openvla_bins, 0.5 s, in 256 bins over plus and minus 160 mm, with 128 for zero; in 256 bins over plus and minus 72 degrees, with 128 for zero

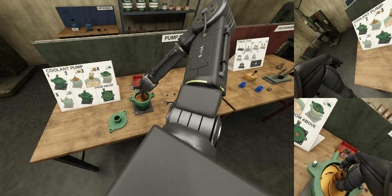R -36 -28 658, -14 67 73, -9 -74 67, 31, tips 12 15 104, 21 59 105, 4 58 105, -8 35 48, -18 34 43. L -476 108 298, 0 68 74, 83 42 -38, 81, tips 13 10 103, 18 -89 104, 3 -90 105, -11 -90 102, -24 -88 86. Base. Head -56 48. Camera 599, 0 -67 -74

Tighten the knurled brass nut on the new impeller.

126 129 127 136 68 48 122 128 130 128 127 128 128 129 127 128 128 127 131 128 128 130 128 128 128 128 128 128 255 128 128 128 128 128 128 128 128 128 128 128 128 128 128 128 128 128 128 128 128
